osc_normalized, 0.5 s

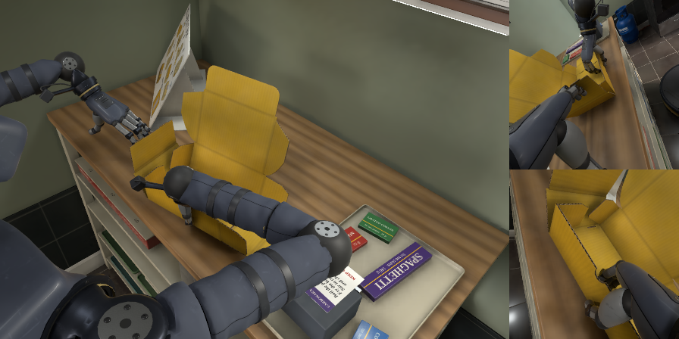R 471 -36 897, -9 -4 -99, 94 32 -10, 14, tips 17 37 121, 20 64 123, 4 70 123, -12 84 122, -27 83 111. L 545 243 989, 0 -5 -100, 0 100 -5, 96, tips 16 37 106, 21 -129 107, 4 -130 109, -12 -131 104, -31 -125 83. Base. Camera -72 -450 1653, 69 31 -66, 44 -90 3

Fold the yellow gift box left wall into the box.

[0.030, 0.013, 0.003, -0.013, 0.025, 0.001, -0.16, -0.011, -0.121, 0.016, 0.005, 0.122, 0.007, -0.006, 0.085, 0.012, 0.000, 0.017, -0.001, -0.003, 0.014, -0.005, 0.024, -0.013, 0.041, -0.001, 0.002, 0.018, -1.00, 0.000, 0.000, 0.000, 0.000, 0.000, 0.000, 0.000, 0.000, 0.000, 0.000, 0.000, 0.000, 0.000, 0.000, 0.000, 0.000, 0.000, 0.000]
